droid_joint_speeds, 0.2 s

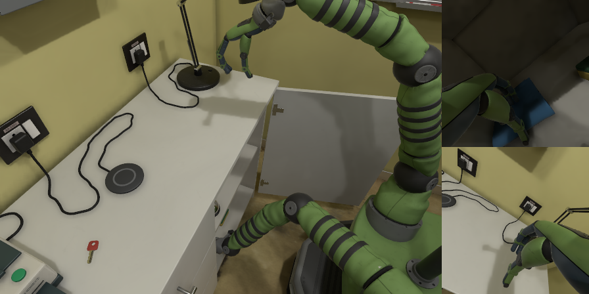R joints -46 27 -32 53 -14 73 14, 660 -131 967, 0 0 -100, 100 0 0, 50, tips 15 8 146, 23 73 144, 6 74 144. L joints -37 108 -49 76 21 -30 28, 748 76 114, 31 9 -95, -95 8 -31, 65, tips 15 -1 145, 23 -81 144, 6 -81 144. Torso joints 38. Camera 412 539 1379, 29 -63 -72, -91 -41 0

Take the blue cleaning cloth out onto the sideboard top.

[0.00, 0.00, 0.00, 0.00, 0.00, 0.00, 0.00, 0.58, 0.000, 0.000, 0.000, 0.000, 0.000, 0.000, 0.000, 0.000, 0.000, -0.01, 0.00, 0.00, 0.02, 0.00, -0.01, 0.01, 0.45, 0.000, 0.000, 0.000, 0.000, 0.000, 0.000, 0.000, 0.000, 0.000, 0.001]
